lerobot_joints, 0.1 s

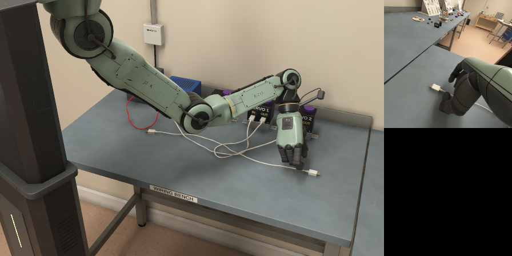R joints 20 37 62 -37 -112 137, 595 -337 35, 18 -30 -94, -94 -34 -7, 19, tips 22 30 128, 23 83 130, 8 52 89, -14 49 79. Torso joints 668. Base. Camera -447 -807 861, 63 56 -54, 67 -74 0
{"j1.pos": 19.6, "j2.pos": 37.4, "j3.pos": 62.1, "j4.pos": -37.4, "j5.pos": -112.0, "j6.pos": 137.4, "grip.pos": 16, "thumb_x.pos": 21.9, "thumb_y.pos": 29.8, "thumb_z.pos": 128.2, "index_x.pos": 23.0, "index_y.pos": 82.7, "index_z.pos": 130.4, "middle_x.pos": 7.9, "middle_y.pos": 52.2, "middle_z.pos": 89.5, "ring_x.pos": -13.6, "ring_y.pos": 48.7, "ring_z.pos": 79.5, "t1.pos": 667.8, "forward.pos": 0.0, "left.pos": 0.0, "turn_left.pos": 0.0}

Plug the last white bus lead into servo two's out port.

{"j1.pos": 19.7, "j2.pos": 37.5, "j3.pos": 61.4, "j4.pos": -37.1, "j5.pos": -111.8, "j6.pos": 138.2, "grip.pos": 16, "thumb_x.pos": 21.8, "thumb_y.pos": 29.6, "thumb_z.pos": 128.2, "index_x.pos": 23.1, "index_y.pos": 82.7, "index_z.pos": 130.3, "middle_x.pos": 7.9, "middle_y.pos": 52.2, "middle_z.pos": 89.6, "ring_x.pos": -13.4, "ring_y.pos": 48.9, "ring_z.pos": 79.0, "t1.pos": 667.8, "forward.pos": -0.1, "left.pos": 0.0, "turn_left.pos": 0.0}
